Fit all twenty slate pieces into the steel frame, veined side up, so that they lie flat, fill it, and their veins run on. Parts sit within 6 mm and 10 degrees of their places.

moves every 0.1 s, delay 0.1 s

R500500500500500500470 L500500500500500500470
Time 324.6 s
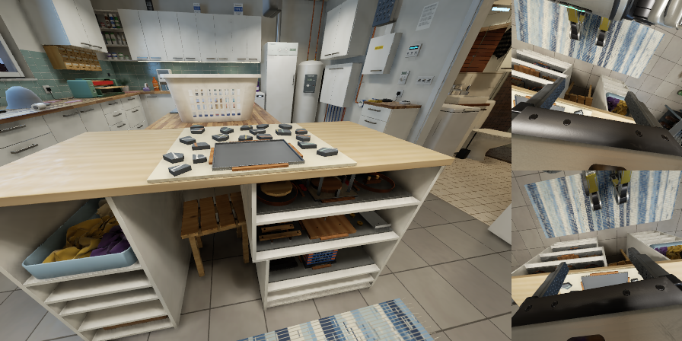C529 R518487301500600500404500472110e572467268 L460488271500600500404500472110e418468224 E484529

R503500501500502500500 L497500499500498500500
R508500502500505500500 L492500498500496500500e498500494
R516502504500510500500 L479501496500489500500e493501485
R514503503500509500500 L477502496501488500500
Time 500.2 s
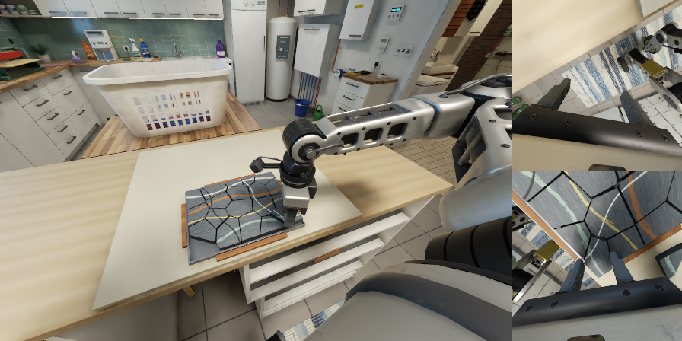C540 R521593315500600500509500600047e591524318 L396576240500600501594500465092e385531168 E471540

hold
R500501500501500500514
R500500500501500500507
hold
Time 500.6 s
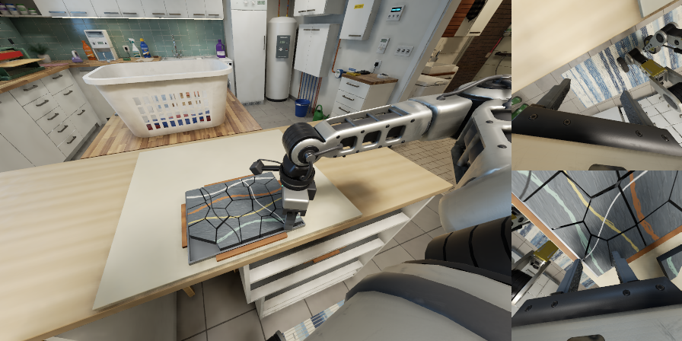C540 R521593315500600501509499600061e591525318 L396576240500600501594500465092e385531168 E471540

hold
hold
hold
R500494500
R500488500499500500507
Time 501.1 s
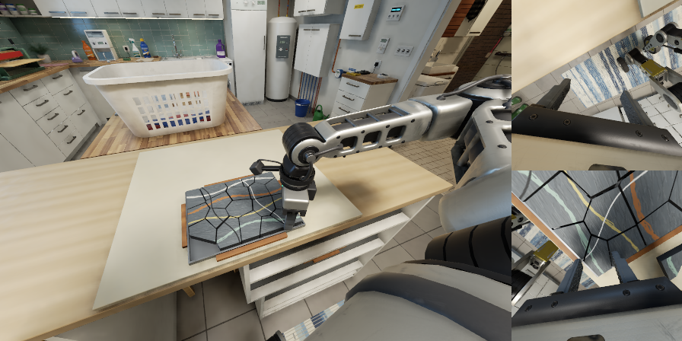C540 R521592315500600501509499600054e591524318 L396576240500600501594500465092e385531168 E471540

R501486502
R503489507500501500500
R509493522500503500500
R516498538500506499500
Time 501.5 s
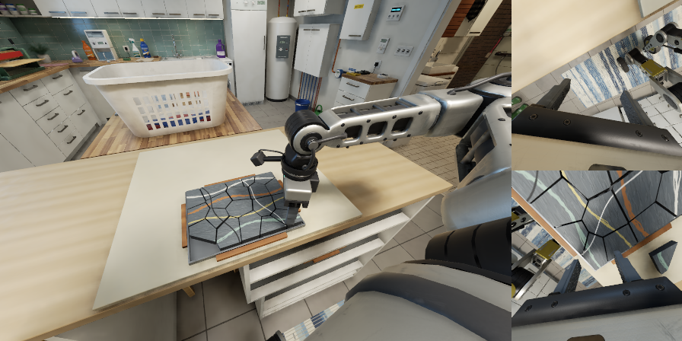C540 R521588317500600501510499600061e593524317 L396576240500600501594500465092e385531168 E471540

R522502552500508499500
R524505557500508500500
R521506551500507500500
R517505541500506500500
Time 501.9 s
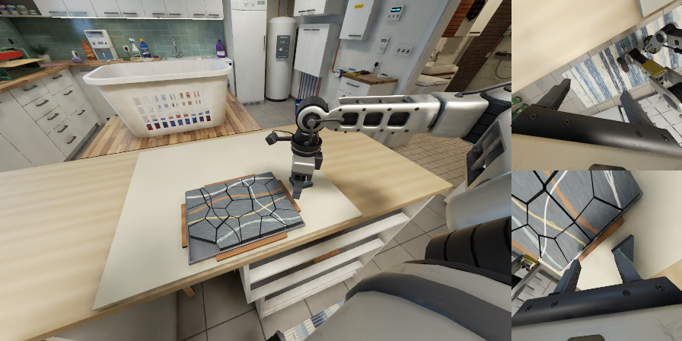C540 R531589341500600500522500598061e597526314 L396576240500600501594500465092e385531168 E471540

R510504525e497497502
R505503512501502500500
R501501505
hold
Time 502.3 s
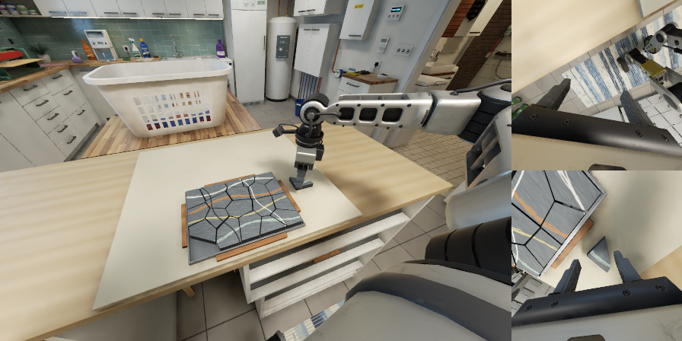C540 R534590348500600500526500597061e597525314 L396576240500600501594500465092e385531168 E471540

hold
hold
R500500499
hold
hold
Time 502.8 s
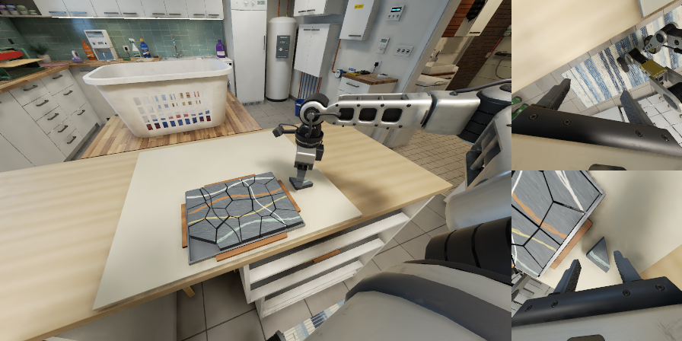C540 R534590348500600500526500597061e597525314 L396576240500600501594500465092e385531168 E471540

hold
R500504500
R500508499
R500511499
R500510500500500500494
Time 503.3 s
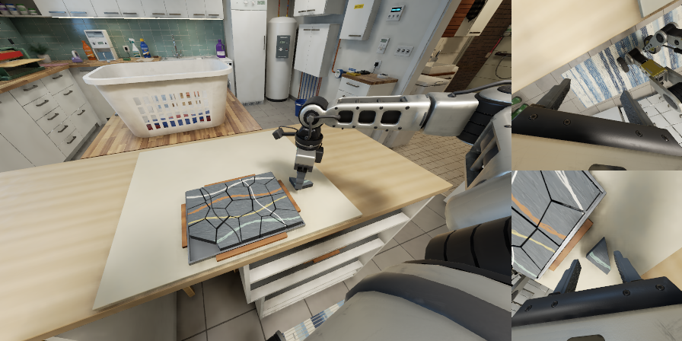C540 R534593348500600500526500597061e596526314 L396576240500600501594500465092e385531168 E471540

R501507500
R500504500
hold
hold
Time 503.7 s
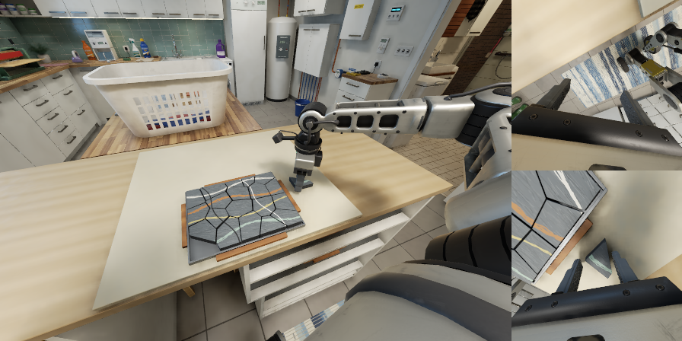C540 R534595348500600500526500597055e596526314 L396576240500600501594500465092e385531168 E471540

R500500500500500500496
hold
R500500500500500500480
hold
